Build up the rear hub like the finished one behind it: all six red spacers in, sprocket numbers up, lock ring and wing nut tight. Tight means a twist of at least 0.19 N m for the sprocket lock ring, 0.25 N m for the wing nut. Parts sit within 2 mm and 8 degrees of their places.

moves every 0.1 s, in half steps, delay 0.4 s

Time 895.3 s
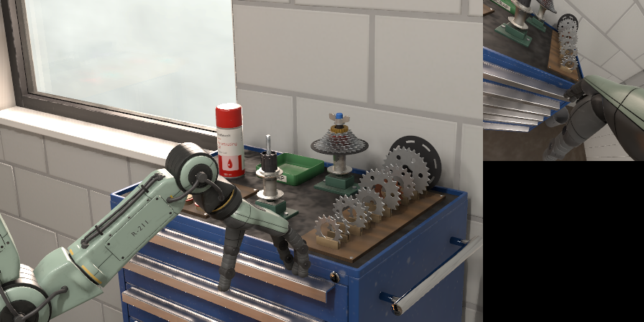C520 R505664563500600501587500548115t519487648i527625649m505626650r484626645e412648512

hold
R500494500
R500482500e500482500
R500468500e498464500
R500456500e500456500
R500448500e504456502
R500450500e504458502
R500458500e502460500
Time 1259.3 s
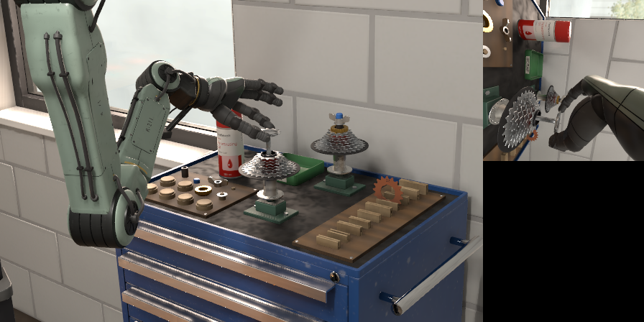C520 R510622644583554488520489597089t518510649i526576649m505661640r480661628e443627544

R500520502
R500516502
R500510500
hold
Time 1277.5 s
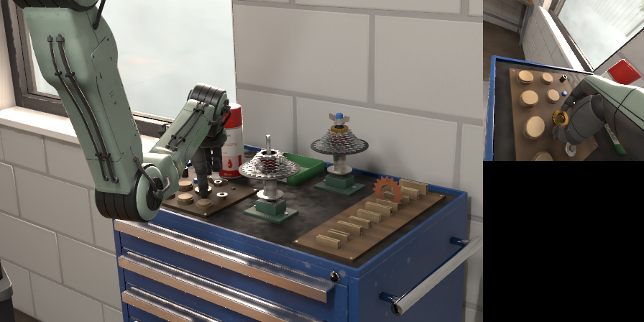C520 R472662668499600501488499599022t519527649i520585650m508553589r486548580e451622560

Rt501511498m500500496r500500497
Rm500500496r500501497
R500496500m500500496r500501497
R500490500
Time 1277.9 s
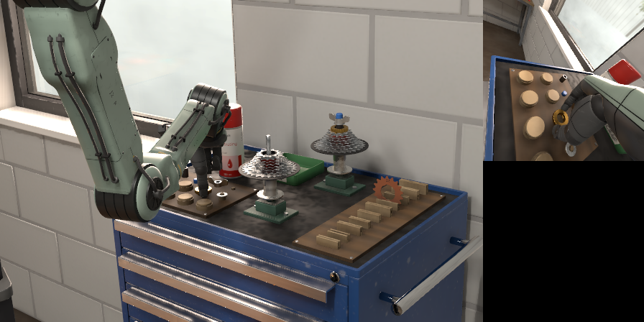C520 R472662669499600501488499599020t520529648i520583650m508553585r486549575e451622560

R500486500m500501497r500501497
R502484498
R500482498
R500478500m500501499r500502499
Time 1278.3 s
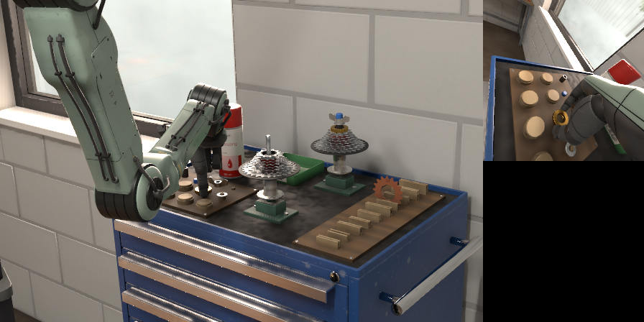C520 R472662669499600501488499599020t519529649i520583650m508553579r486549571e451622560

R500466500
R500452500
R500442502
R498438502
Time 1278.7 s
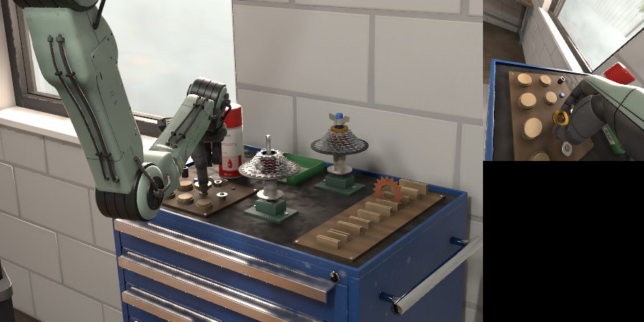C520 R472659668499600501488499599020t519529649i520583650m508554576r486550568e451622560

R500434500
R502434498
R511438491498506500500
R522444483498512500500
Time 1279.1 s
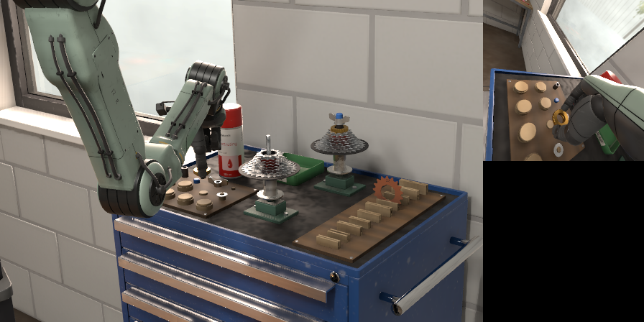C520 R472649669499600501488499599021t519529649i520583650m508554576r486552568e452621563

R533450476500516500500
R543456473500518500500
R545462471498520500500
R545464471498522500500
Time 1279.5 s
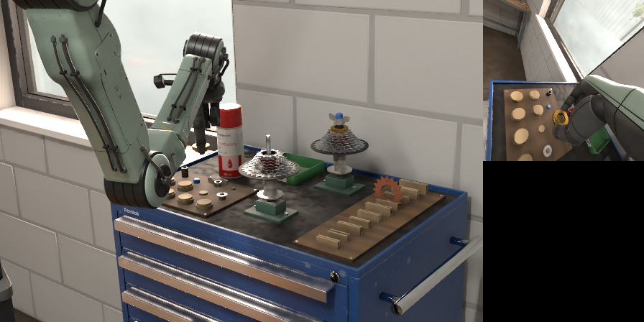C520 R473634668499600501490499599021t519529649i520583650m508554576r486552568e454619567

R543466471498522500500
R543464471498520500500
R545464471500520500500
R549466468500522500500
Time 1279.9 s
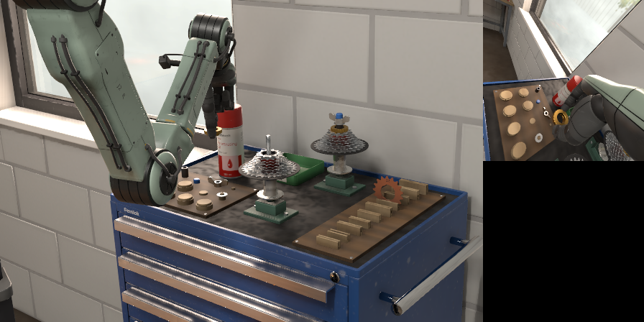C520 R483623661499600501506499600021t519529649i520583650m508554576r486552568e458618568

R550476464498524500500
R554488461498526498500
R556496461500526498500
R552500462500526500500
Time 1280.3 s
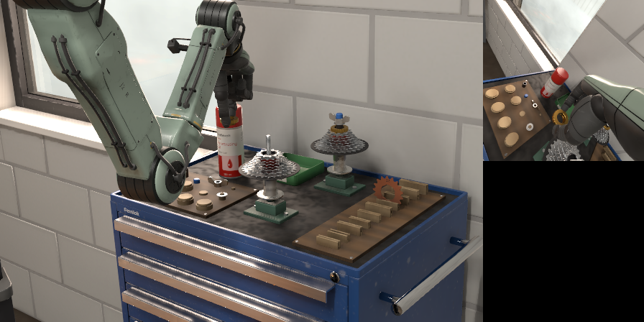C520 R491616655499600502520499598021t519529649i520583650m508554576r486552568e461617568

R544508467498522500500
R535516474498516498500
R522520485500510498500
R507520495
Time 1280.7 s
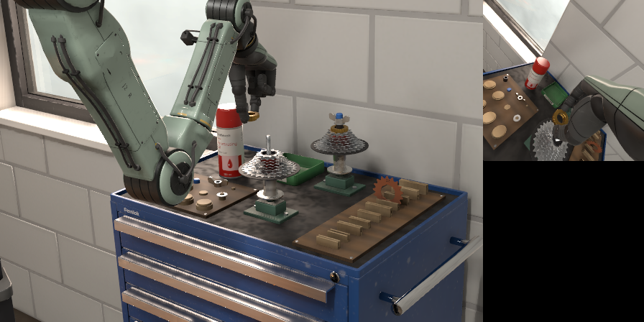C520 R503613646499600502539499592021t519529649i520583650m508554576r486552568e464617566

R500514500
hold
hold
R500506500
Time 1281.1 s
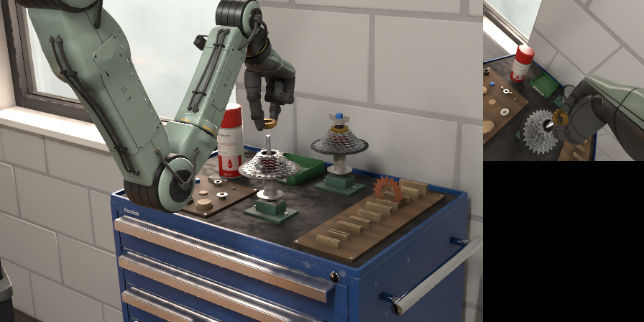C520 R511616640499600502551499586021t519529649i520583650m508554576r486552568e464619562

R500512500
R500518500
R500522500
R502526500500502500500
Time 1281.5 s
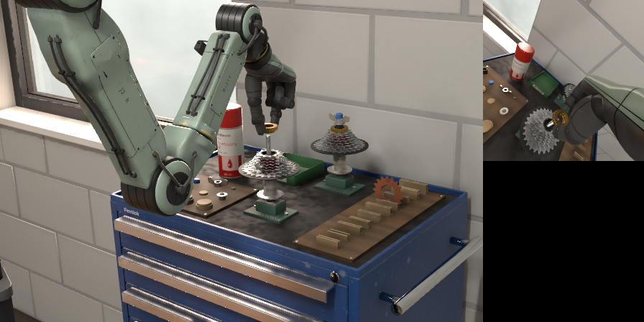C520 R511618640500600502551499586021t519529649i520583650m508554576r486552568e463620561

R502528500
R500526500
R500520502
R500514502
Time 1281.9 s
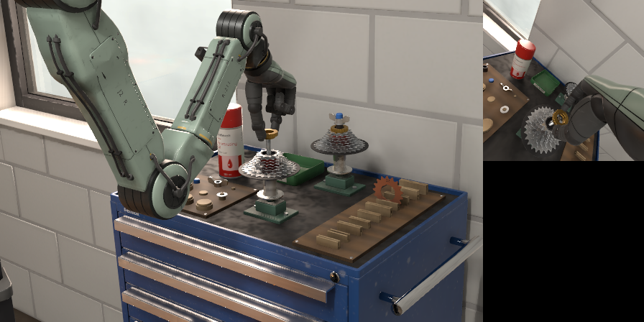C520 R511622641500600501551499586021t519529649i520583650m508554576r486552568e461621558

R500512500
hold
hold
hold
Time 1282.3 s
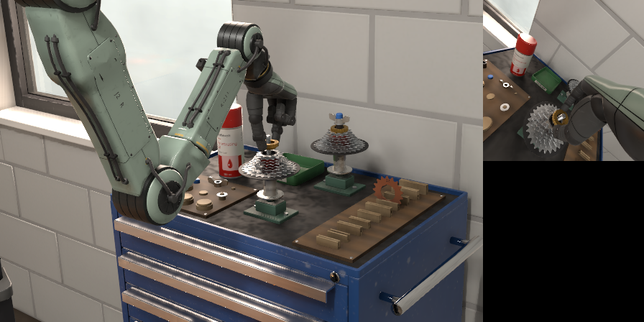C520 R511627641499600501552499586021t519529649i520583650m508554576r486552568e460622556

R498500498
hold
R498500500
R498500500
